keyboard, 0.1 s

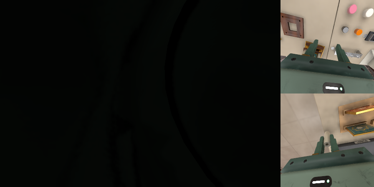R 156 328 114, 0 100 0, -7 0 100, 19. L 36 185 859, 0 100 0, 0 0 100, 59. Base. Camera 386, 1 44 90, 100 -2 0

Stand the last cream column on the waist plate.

R> r14 x6
